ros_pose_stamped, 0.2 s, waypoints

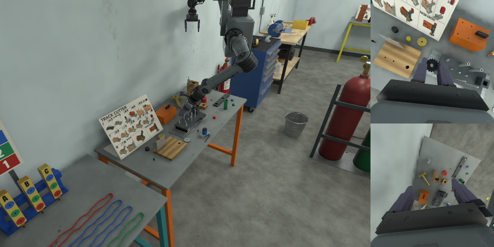R 340 -218 593, 0 0 -100, -100 0 0, 94. L 393 469 207, 57 -15 -81, -26 -97 -1, 28. Base. Camera 286 1860 1079, 5 -82 -57, -100 -5 -1
right_pose: {position: {x: 0.3402, y: -0.2183, z: 0.5933}, orientation: {x: -0.707, y: 0.708, z: -0.001, w: 0.001}}
right_gripper: {position: 0.0940}
left_pose: {position: {x: 0.3928, y: 0.4695, z: 0.2066}, orientation: {x: 0.943, y: -0.124, z: 0.307, w: 0.037}}
left_gripper: {position: 0.0284}
base: {forward: 0.0000, left: 0.0000, turn_left: 0.000}

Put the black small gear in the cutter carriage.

right_pose: {position: {x: 0.3401, y: -0.2184, z: 0.5937}, orientation: {x: -0.706, y: 0.708, z: -0.001, w: 0.001}}
left_pose: {position: {x: 0.3800, y: 0.4159, z: 0.1915}, orientation: {x: 0.929, y: -0.200, z: 0.303, w: 0.067}}
left_gripper: {position: 0.0000}
base: {forward: 0.0000, left: -0.0001, turn_left: 0.000}
